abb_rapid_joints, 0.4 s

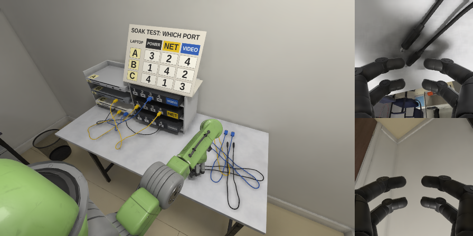R joints 22 -5 76 83 58 -156 -17, 511 -411 1102, 50 -35 -79, 57 82 0, 20, tips 18 -18 131, 18 18 130, -18 18 131, -18 -18 131. L joints -11 9 73 10 53 -150 129, 488 151 818, -35 21 -91, -53 -85 0, 25, tips 19 21 131, 18 -20 131, -18 -21 131, -18 21 131. Torso joints 648. Base. Head 25 41. Camera 111 34 1503, 68 32 -66, 42 -91 0
T_ROB_R: MoveAbsJ [22.3,-4.9,75.6,82.6,57.9,-155.6,-17.2], vmax, fine, tool0;
T_ROB_R: g_MoveTo 20.4;
T_ROB_R: Set_thumb [18.4,-17.9,130.7];
T_ROB_R: Set_index [18.4,18.5,130.2];
T_ROB_R: Set_middle [-18.4,17.7,130.9];
T_ROB_R: Set_ring [-18.4,-18.2,130.6];
T_ROB_L: MoveAbsJ [-11.4,8.5,72.9,9.8,53.1,-150.2,129.4], vmax, fine, tool0;
T_ROB_L: g_MoveTo 25.2;
T_ROB_L: Set_thumb [18.7,20.8,130.6];
T_ROB_L: Set_index [18.4,-20.4,130.8];
T_ROB_L: Set_middle [-18.4,-20.7,130.5];
T_ROB_L: Set_ring [-18.4,20.7,130.8];
Set_torso [648.1];
Set_base [0.0,0.0,0.0];
Set_head [24.8,41.3];

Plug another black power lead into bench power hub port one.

T_ROB_R: MoveAbsJ [22.3,-4.7,75.4,82.4,57.8,-155.6,-17.2], vmax, fine, tool0;
T_ROB_R: g_MoveTo 20.8;
T_ROB_R: Set_index [18.4,18.6,130.3];
T_ROB_R: Set_middle [-18.4,17.6,131.0];
T_ROB_R: Set_ring [-18.4,-18.8,130.5];
T_ROB_L: MoveAbsJ [-11.2,8.6,69.6,11.7,51.1,-147.5,127.8], vmax, fine, tool0;
T_ROB_L: g_MoveTo 25.5;
T_ROB_L: Set_index [18.4,-20.2,130.7];
T_ROB_L: Set_middle [-18.4,-20.8,130.4];
T_ROB_L: Set_ring [-18.4,20.8,130.7];
